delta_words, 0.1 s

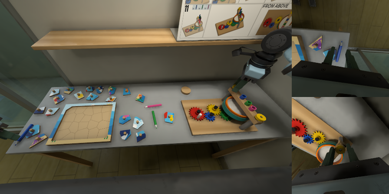R 423 352 343, 0 100 -1, 59 0 80, 38. L -547 430 137, 0 100 0, -99 0 10, 35. Base. Head -3 52. Camera 1237, 0 78 62, 100 0 0

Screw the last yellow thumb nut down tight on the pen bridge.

R right 0 tipaway 0 open 6 L right 0 B500500500 E499500
